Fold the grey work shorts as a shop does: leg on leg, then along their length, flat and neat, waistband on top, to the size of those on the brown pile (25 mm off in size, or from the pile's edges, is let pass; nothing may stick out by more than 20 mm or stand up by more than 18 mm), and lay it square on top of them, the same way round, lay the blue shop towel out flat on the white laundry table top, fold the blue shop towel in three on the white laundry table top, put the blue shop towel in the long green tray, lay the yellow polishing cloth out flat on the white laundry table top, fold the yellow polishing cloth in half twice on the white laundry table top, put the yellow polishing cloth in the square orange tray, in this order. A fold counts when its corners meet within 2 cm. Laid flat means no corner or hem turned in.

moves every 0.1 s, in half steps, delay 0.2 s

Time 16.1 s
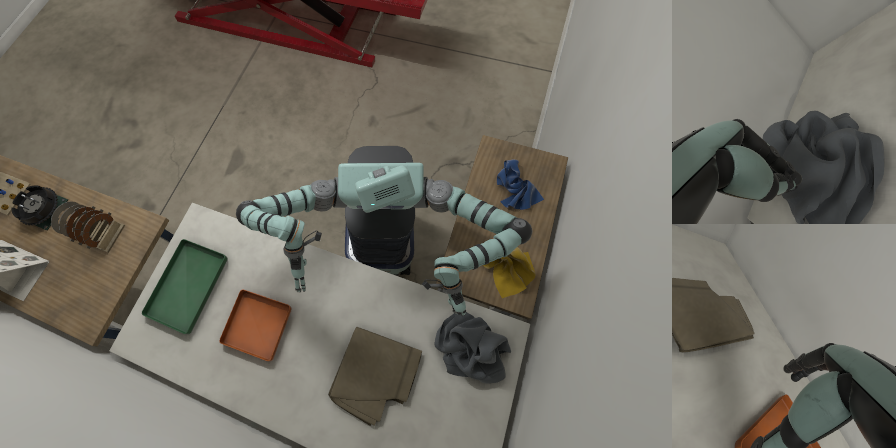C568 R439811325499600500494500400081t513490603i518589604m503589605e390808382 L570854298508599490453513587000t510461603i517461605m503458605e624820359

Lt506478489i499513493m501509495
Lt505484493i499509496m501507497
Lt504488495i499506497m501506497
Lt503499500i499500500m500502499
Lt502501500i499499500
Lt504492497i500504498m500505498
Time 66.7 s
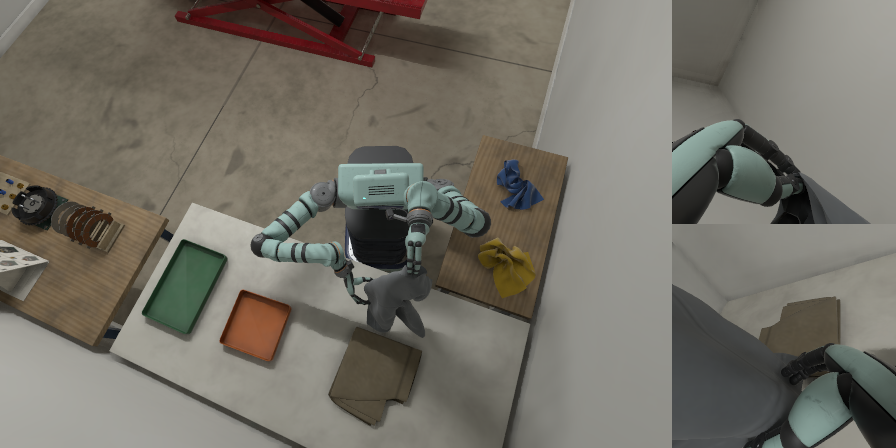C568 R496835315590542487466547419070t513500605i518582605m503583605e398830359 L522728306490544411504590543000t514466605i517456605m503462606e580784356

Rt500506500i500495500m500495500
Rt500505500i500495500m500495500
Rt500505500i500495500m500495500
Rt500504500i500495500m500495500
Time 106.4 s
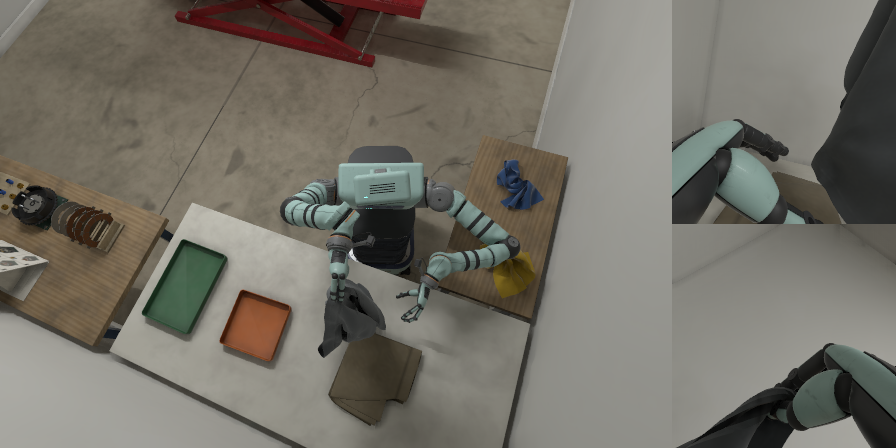C568 R477732291488554417493416446000t512534605i518540605m503540605e438777370 L522841301415544470481529594072t513504604i517421607m503417605e624852355

R499498486 L469512514492486502500i500497498
R501498488 L471512514492486502500i500497498
R501496488498500500500e516500497 L471510514490486503500i500497498
R501494490 L471510514490486503500i500496498
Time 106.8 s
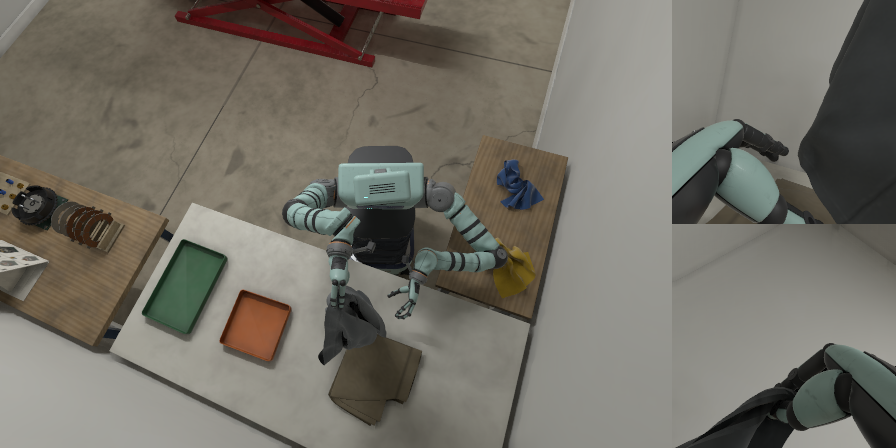C568 R477733287488553416493415447000t512534605i518540605m503540605e440778368 L516844303419540457470535589072t513504604i517421607m503417605e615862349

R498494496 L481506511
Le488514501
hold
hold
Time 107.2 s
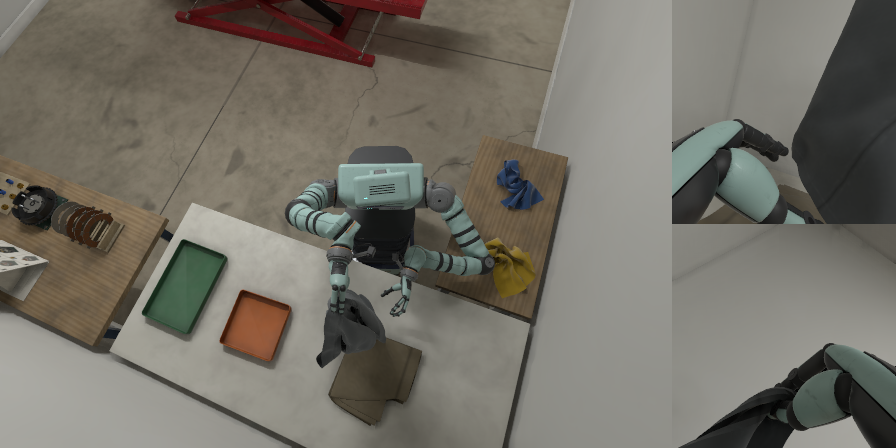C568 R477732284488553416493415448000t512534605i518540605m503540605e442778368 L511847305422536449463539585072t513504604i517421607m503417605e605871345

hold
hold
hold
hold
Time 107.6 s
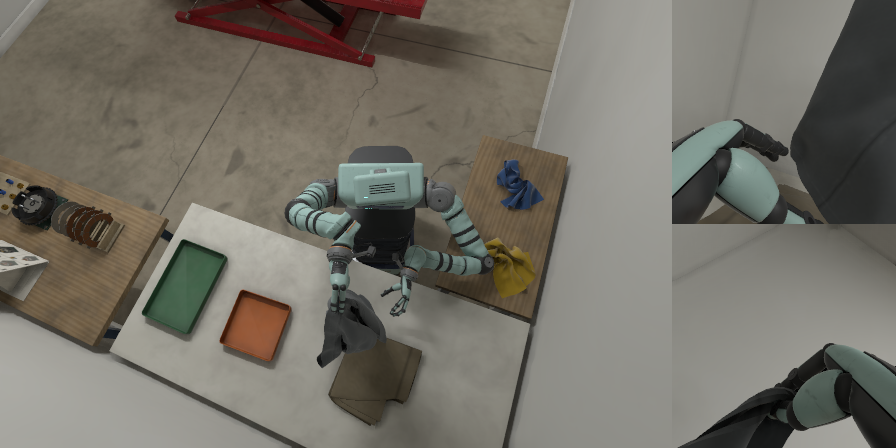C568 R477732284488553416493415448000t512534605i518540605m503540605e442778368 L511847305422536449463539585072t513504604i517421607m503417605e605872346

hold
hold
hold
R498496506
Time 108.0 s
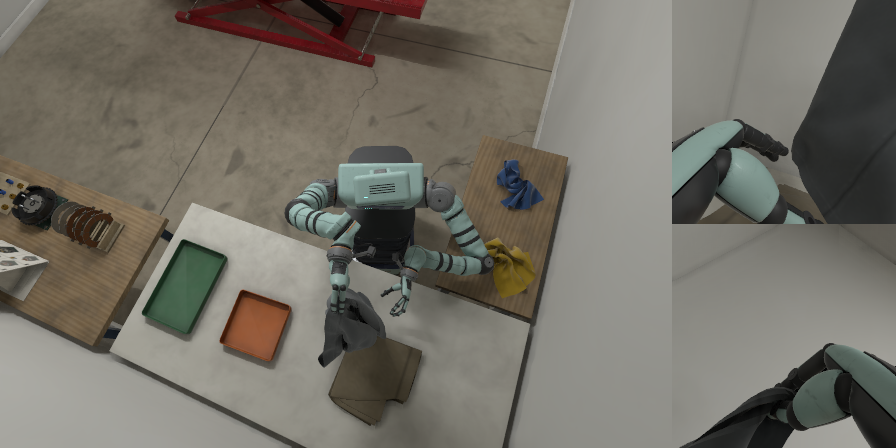C568 R477732284488553416493415448000t512534605i518540605m503540605e442778368 L511847305422536449463539585072t513504604i517421607m503417605e605872346

hold
hold
R498496504
hold
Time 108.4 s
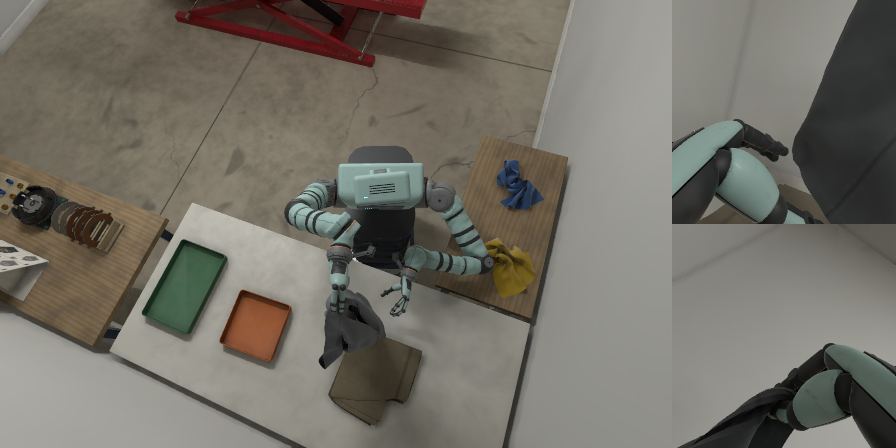C568 R477732285488553416493415448000t512534605i518540605m503540605e441778368 L511847305422536449463539585072t513504604i517421607m503417605e605872346

hold
hold
hold
hold
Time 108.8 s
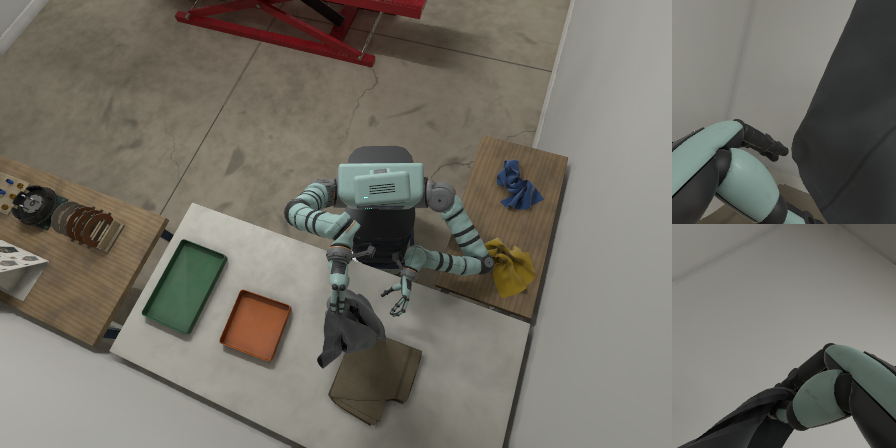C568 R477732284488553416493415448000t512534605i518540605m503540605e441778368 L511847305422536449463539585072t513504604i517421607m503417605e605872346

hold
hold
hold
hold
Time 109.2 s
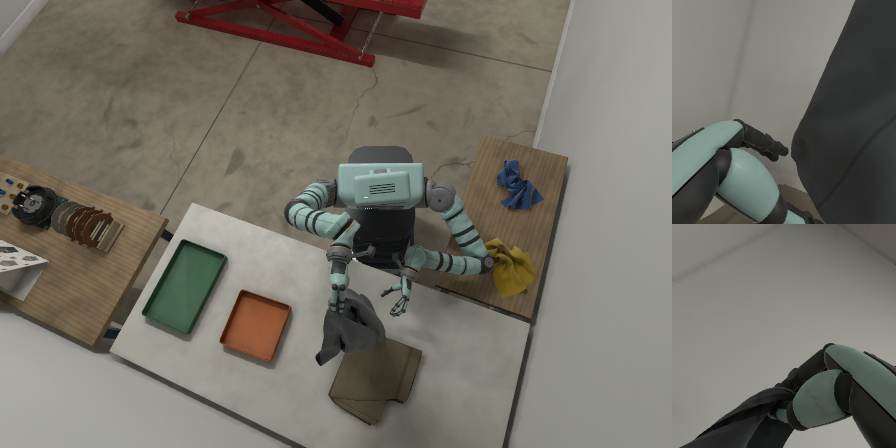C568 R477732284488553416493415448000t512534605i518540605m503540605e441778368 L511847305422536449463539585072t513504604i517421607m503417605e605872346

L494498500498498500500
L486500495498496500500
L480502493498494502500e466526494
L476502493496494502500e456540497
L474502492496494502500
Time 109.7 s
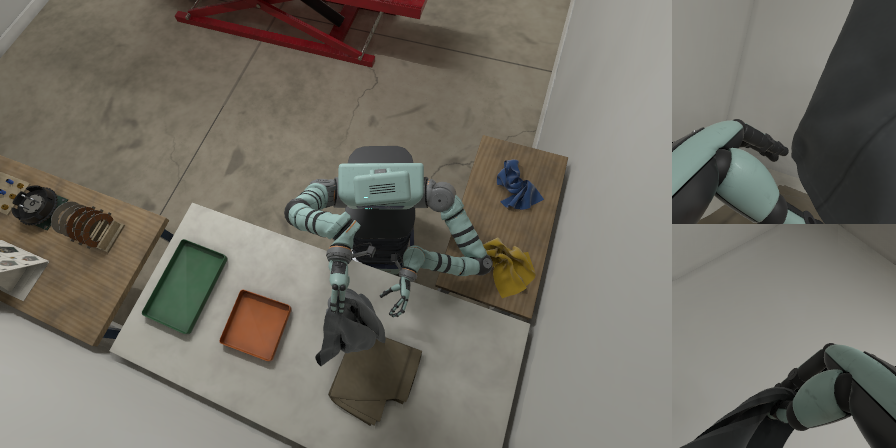C568 R477732285488553416493415448000t512534605i518540605m503540605e441778368 L510847304422536448462539584072t513504604i517421607m503417605e603873345

L472504492496494502500
L474504492496494502500
R500498500 L502498498500500500500
hold
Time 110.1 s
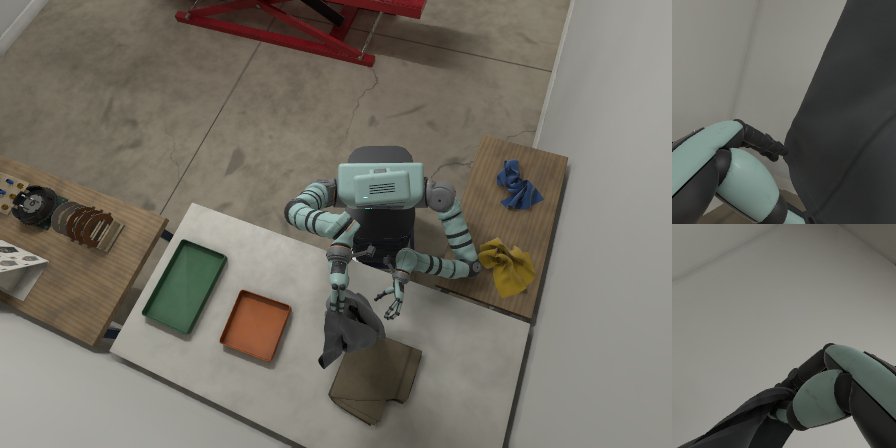C568 R477732285488552416493415448000t512534605i518540605m503540605e441778368 L505848302424533444458541581072t513504604i517421607m503417605e595879344

hold
hold
hold
hold
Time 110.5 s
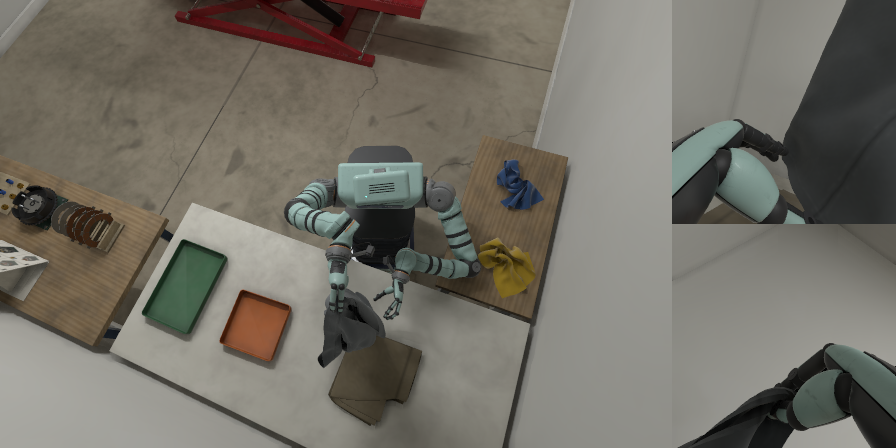C568 R476732285488553416493415448000t512534605i518540605m503540605e442778368 L505848302424533444458541581072t513504604i517421607m503417605e595880344

hold
Le504490498
L500498502e519456487
Le529422478
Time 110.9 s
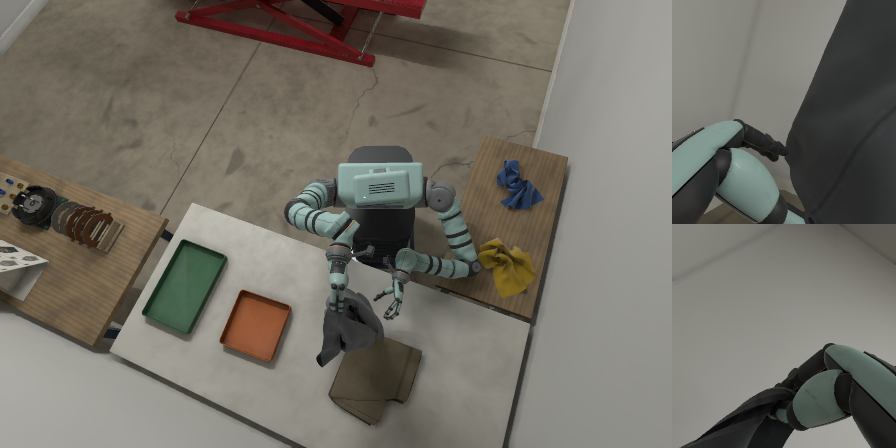C568 R476732285488553416493415448000t512534605i518540605m503540605e442778368 L505848302424533444458541581072t513504604i517421607m503417605e595879344

Le529410478
Le525406481
Le517410487
Le508440492
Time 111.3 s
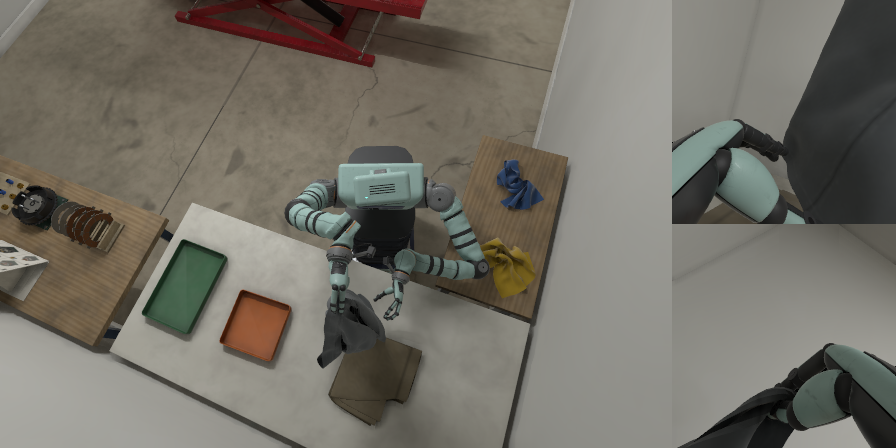C568 R477732284488553416493415448000t512534605i518540605m503540605e442778368 L505848301424533444458541581072t513504604i517421607m503417605e600866340

hold
hold
hold
hold
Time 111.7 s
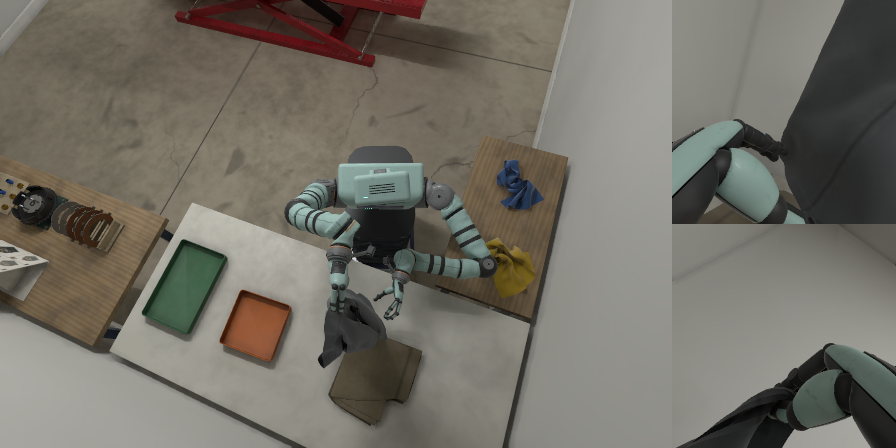C568 R477732285488553416493415448000t512534605i518540605m503540605e442778368 L505848302424533444458541581072t513504604i517421607m503417605e602853338

L500496504
hold
hold
L494500500498498500500
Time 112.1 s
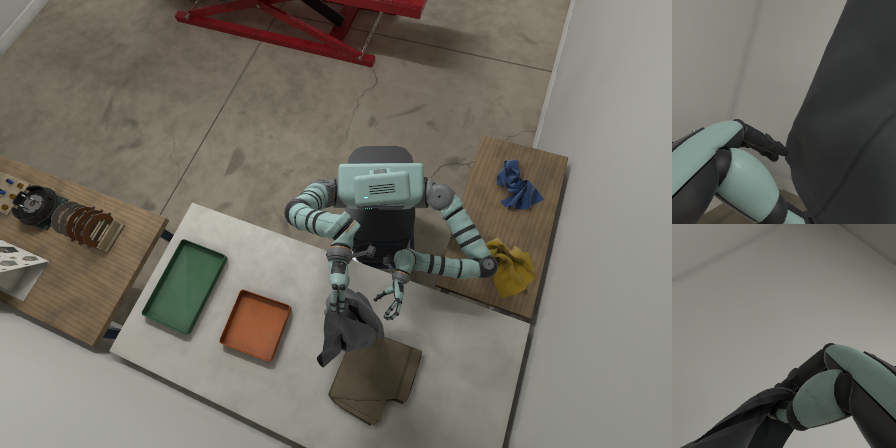C568 R477732285488553416493415448000t512534605i518540605m503540605e442778368 L505848302424533444458541581072t513504604i517421607m503417605e602853338

L486502495498496500500e480524495
L480506493498496500500e472540496
L481508491496494502500e470548496
L479510491496494502500e466550498
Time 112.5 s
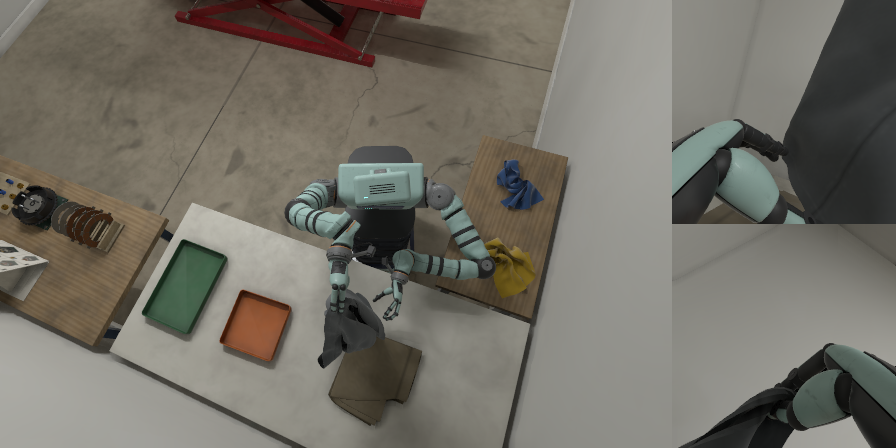C568 R477732285488553416493415448000t512534605i518540605m503540605e441778368 L504848301425533443457541580072t513504604i517421607m503417605e600855338

L477510491496494502500e462550500
L477508491496494502500e462546502
L476508493496494502500e464542504
L480504495e470532504
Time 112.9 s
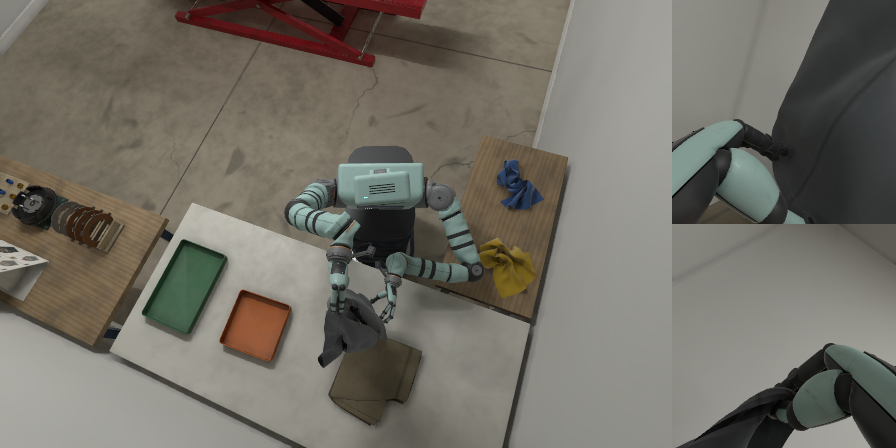C568 R477732284488553416493415448000t512534605i518540605m503540605e441778368 L499851298427531439453543577072t513504604i517421607m503417605e592866337

L486500495498496500500
hold
L498496502
hold
